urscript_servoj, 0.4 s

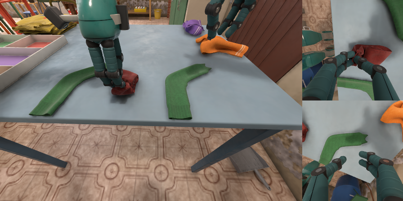R joints 99 57 -89 97 -80 77 -60, 477 -162 133, 0 0 -100, 50 -87 0, 30, tips 0 -24 145, 12 23 147, -12 23 146. L joints 110 42 -113 105 -72 56 71, 386 79 56, -11 1 -99, 99 -4 -11, 0, tips 0 9 145, 12 -2 147, -12 -4 146. Torso joints 482. Base. Head 0 49. Camera 186 0 214, 66 0 -75, 0 -100 0
servoj([1.7286, 0.9882, -1.5587, 1.7001, -1.4016, 1.3372, -1.0541]) # right
rq_move(195) # right
set_thumb([0.000, -0.024, 0.145]) # right
set_index([0.012, 0.023, 0.147]) # right
set_middle([-0.012, 0.023, 0.146]) # right
servoj([1.9249, 0.7243, -1.9647, 1.8331, -1.2532, 0.9717, 1.2473]) # left
rq_move(255) # left
set_thumb([0.000, 0.009, 0.145]) # left
set_index([0.012, -0.002, 0.147]) # left
set_middle([-0.012, -0.004, 0.146]) # left
set_torso([0.482])
set_base([0.000, 0.000, 0.0000])
set_head([-0.0017, 0.8517])

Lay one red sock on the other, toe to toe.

set_index([0.012, 0.023, 0.146]) # right
servoj([1.8840, 0.7024, -1.9174, 1.6858, -1.1394, 1.0721, 1.0984]) # left
set_thumb([0.000, 0.002, 0.142]) # left
set_index([0.012, 0.005, 0.144]) # left
set_middle([-0.012, 0.002, 0.144]) # left
